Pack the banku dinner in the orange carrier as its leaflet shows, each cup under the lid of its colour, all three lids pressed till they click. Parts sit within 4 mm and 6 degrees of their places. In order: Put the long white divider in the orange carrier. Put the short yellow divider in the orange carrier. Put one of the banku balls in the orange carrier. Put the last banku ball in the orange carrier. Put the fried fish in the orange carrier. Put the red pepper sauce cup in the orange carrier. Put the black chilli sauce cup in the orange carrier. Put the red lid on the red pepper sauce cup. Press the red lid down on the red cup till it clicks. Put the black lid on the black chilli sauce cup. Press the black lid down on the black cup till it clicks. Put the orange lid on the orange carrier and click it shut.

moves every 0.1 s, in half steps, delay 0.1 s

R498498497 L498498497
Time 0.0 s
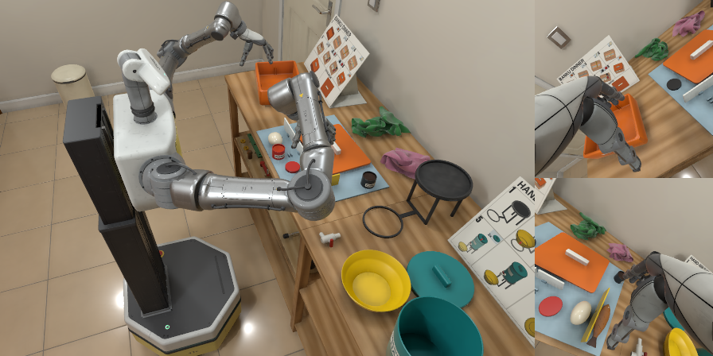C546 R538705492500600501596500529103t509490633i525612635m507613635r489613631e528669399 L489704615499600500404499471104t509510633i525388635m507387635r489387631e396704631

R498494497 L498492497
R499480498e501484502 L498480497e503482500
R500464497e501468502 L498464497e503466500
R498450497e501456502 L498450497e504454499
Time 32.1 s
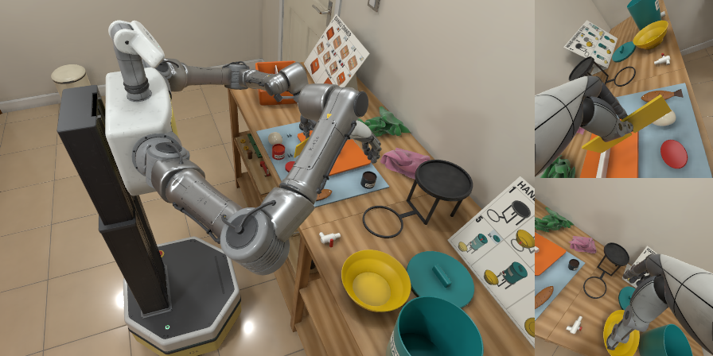C546 R555670434500600501596500529103t509490633i525612635m507613635r489613631e496646351 L540724519499600499424500565000t517458634i518442636m507451568r489454560e468708595

L486496577501462502500t501486495
L485498575500462500500t501486495
L486502577500464500500t501486495
L486500577500464500500t501486495
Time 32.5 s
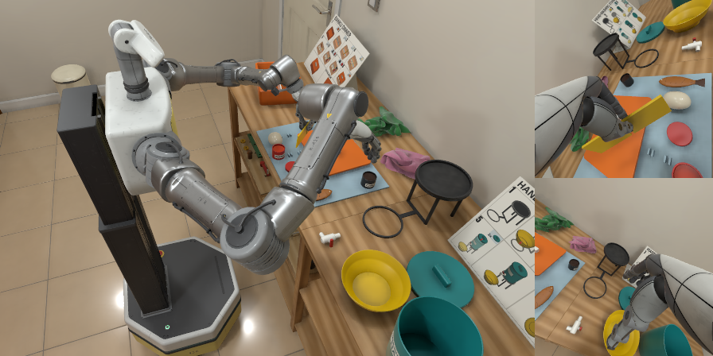C546 R555670434500600501596500529103t509490633i525612635m507613635r489613631e496646351 L538724535499600498409500541000t517458634i518442636m507451568r489454560e459710603

L486498577501462502500t501486495
L485498575501462502500t501486495
L484500574500462500500t501486495
L484500574500464500500t501486495
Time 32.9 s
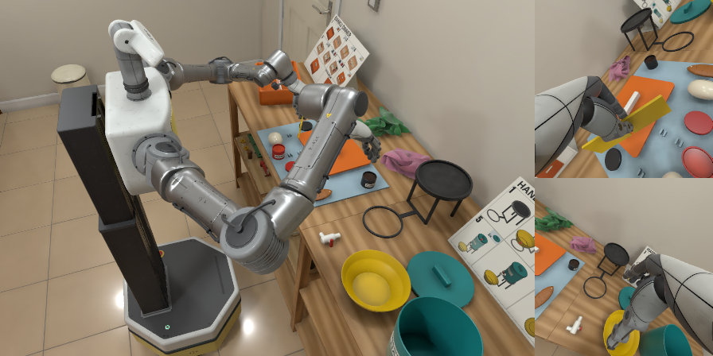C546 R555670434500600501596500529103t509490633i525612635m507613635r489613631e496646351 L535724552499600497401499514000t517458634i518442636m507451568r489454560e450710609

L484500574500464500500t501486495
L485500575500462500500t501486495
L487498574500462500500t501486495
L486500572501462502500t501486495
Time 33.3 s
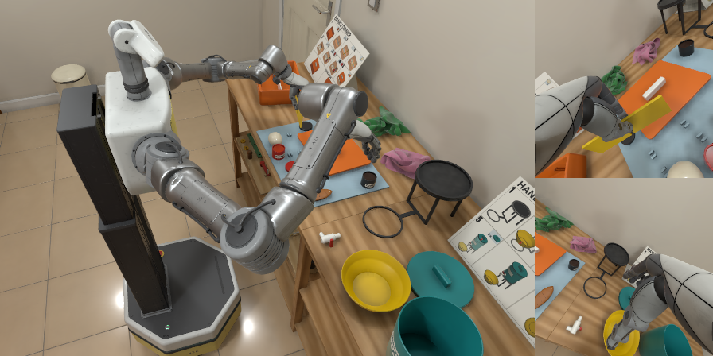C546 R555670434500600501596500529103t509490633i525612635m507613635r489613631e496646351 L533725568500600496401500486000t517458634i518442636m507451568r489454560e442711613

L486500572500462500500t501486495
L486500572500462500500t501486495
L484498571500464500500t501486495
L484500574500464500500t501486495
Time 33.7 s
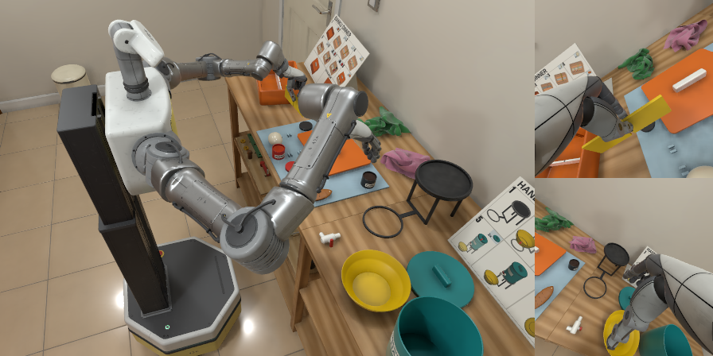C546 R555670434500600501596500529103t509490633i525612635m507613635r489613631e496646351 L530725583501600495409499459000t517458634i518442636m507451568r489454560e436711616

L488500575500462500500t501486495
L488498575500462500500t501486495
L487498574503462500500t501486495
L484498574503462500500t501486495
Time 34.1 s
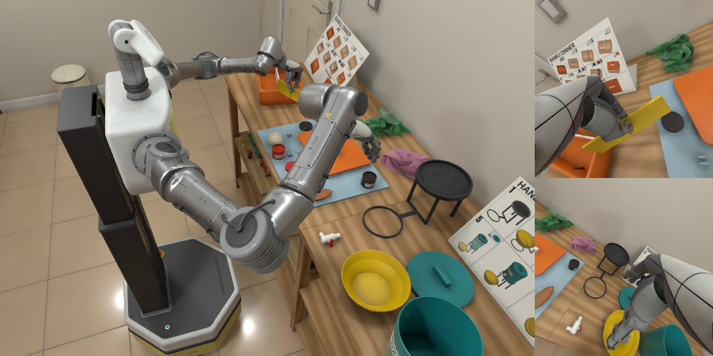C546 R555670434500600501596500529103t509490633i525612635m507613635r489613631e496646351 L528725600503600495424499435000t517458634i518442636m507451568r489454560e432711618

L483498572500462500500t501486495
L483498572500464500500t501486495
L484498574502462499500t501486495e497490505
L485500575502462499500t501486495e499490506
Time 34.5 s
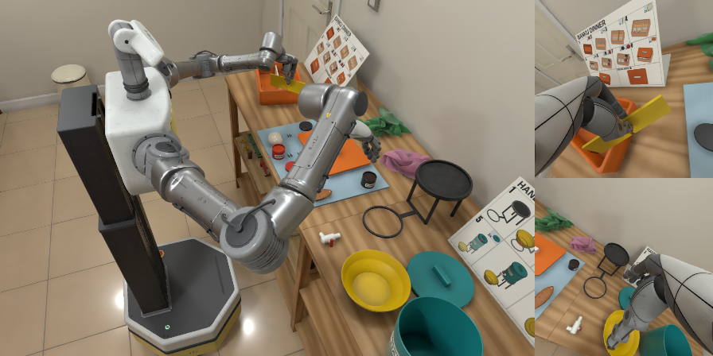C546 R555670434500600501596500529103t509490633i525612635m507613635r489613631e496646351 L525725616504600496445499416000t517458634i518442636m507451568r489454560e430710619

L485498575502462499500t501486495e502492503
L487498574502464499500t501486495
L486500572502464499500t501486495
L486504572500462500500t501486495
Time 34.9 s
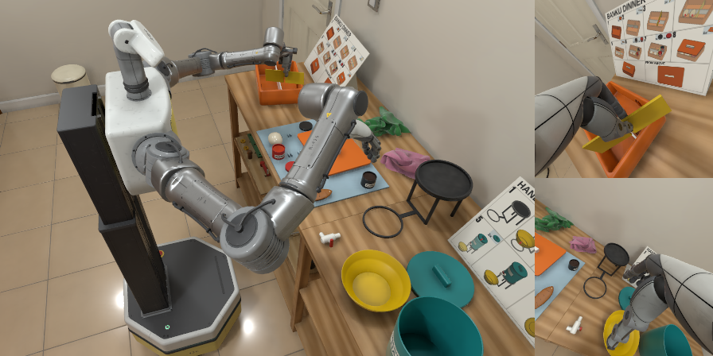C546 R555670434500600501596500529103t509490633i525612635m507613635r489613631e496646351 L522725633506600497471499404000t517458634i518442636m507451568r489454560e429708620

L484506574502462499500t501486495
L484512571502464499500t501486495
L486516567502466499500t501486495
L490512551503472500500t501486495e516492498
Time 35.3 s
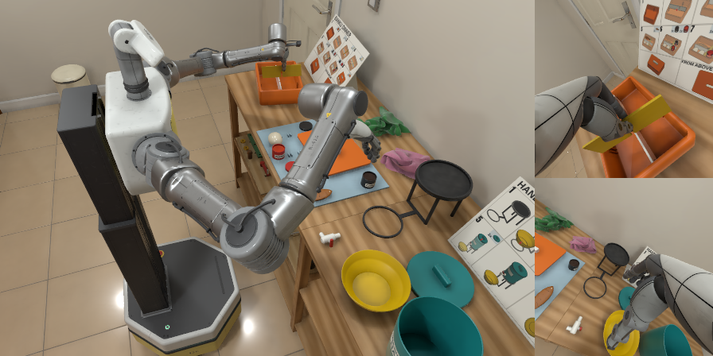C546 R555670434500600501596500529103t509490633i525612635m507613635r489613631e496646351 L519728649507600498498498400000t517458634i518442636m507451568r489454560e431708620

L493508533503480500500t501486495
L495502517t501486495
Lt501486495
Lt501486495
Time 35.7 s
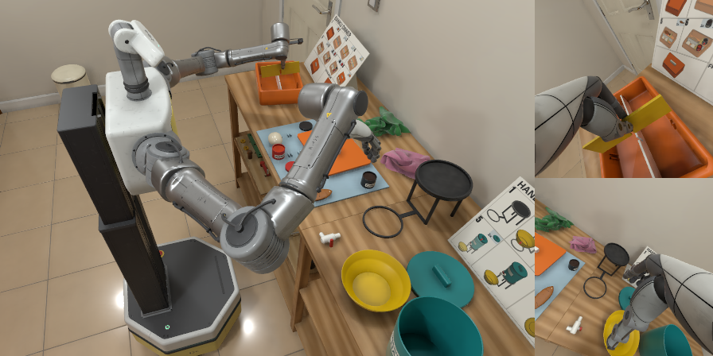C546 R555670434500600501596500529103t509490633i525612635m507613635r489613631e496646351 L518729655507600500510499401000t517458634i518442636m507451568r489454560e433707619

Lt501486495
Lt501486495
Lt501486495
L500498497t501486495
Lt501486495
Lt501486495
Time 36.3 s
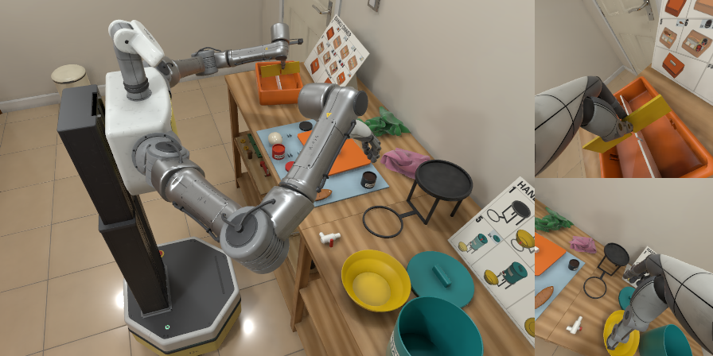C546 R555670434500600501596500529103t509490633i525612635m507613635r489613631e496646351 L518730655507600500510500401000t517458634i518442636m507451568r489454560e433707619

Lt501486495
Lt501486495
Lt501486495
L498500497501498502500t501486495
L495504494505496503500t501486495
L495508494509496505500t501486495
L495510494511496507500t501486495
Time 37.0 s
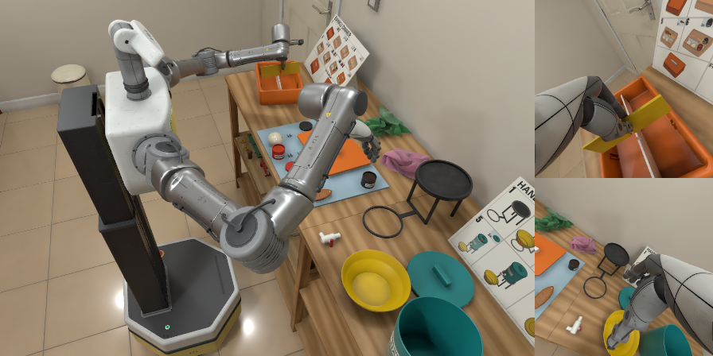C546 R555670434500600501596500529103t509490633i525612635m507613635r489613631e496646351 L518730655506600502511501401000t517458634i518442636m507451568r489454560e433707619

L496510495507496505500t501486495
L497516500t501486495
L496518501t501486495
L494518499t501486495
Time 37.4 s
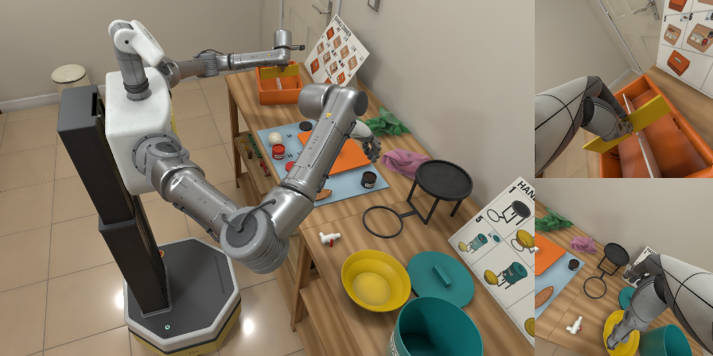C546 R555670434500600501596500529103t509490633i525612635m507613635r489613631e496646351 L518733654502600507514507401000t517458634i518442636m507451568r489454560e434708618

L496516498501500502500t501486495
L499516498501500504500t501486495
L502518499501500507500t501486495
L506518498499500511500t501486495
